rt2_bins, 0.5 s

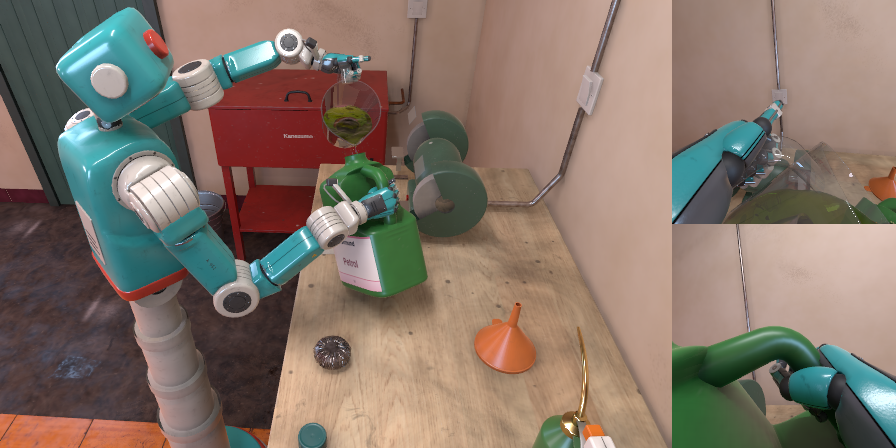R 428 -271 1157, 91 36 -21, 41 -76 50, 0, tips 24 43 67, 13 23 47, 3 22 47, -6 19 44, -14 19 43. L 492 -106 1301, -4 -81 -58, -96 19 -21, 0, tips 42 -63 52, 14 -25 42, 3 -25 40, -8 -25 38, -19 -29 37. Camera -166 -793 1657, 52 61 -60, 75 -66 -1

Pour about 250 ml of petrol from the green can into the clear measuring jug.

0 128 128 128 128 128 128 255 128 128 128 128 128 128 129 128 128 128 128 128 128 128 128 129 128 128 128 128 128 255 128 128 128 128 128 128 128 128 128 128 128 128 128 128 128
